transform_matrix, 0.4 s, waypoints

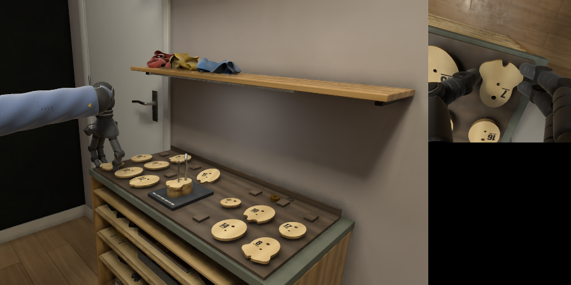R 920 -92 33, 2 0 -100, 5 100 0, 58, tips 0 -41 176, 15 40 178, -15 40 178. Base. Camera 193 -953 441, 83 47 -28, 50 -86 4
matrix: -0.998 0.054 0.021 0.920 0.054 0.999 0.000 -0.092 -0.021 0.001 -1.000 0.033; gripper: 0.058; thumb: 0.000 -0.041 0.176; index: 0.015 0.040 0.178; middle: -0.015 0.040 0.178
base: 0.000 0.000 0.000

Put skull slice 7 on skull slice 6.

matrix: -0.998 0.054 0.021 0.919 0.054 0.999 0.000 -0.103 -0.021 0.001 -1.000 0.064; gripper: 0.044; thumb: 0.000 -0.027 0.174; index: 0.015 0.028 0.176; middle: -0.015 0.029 0.176
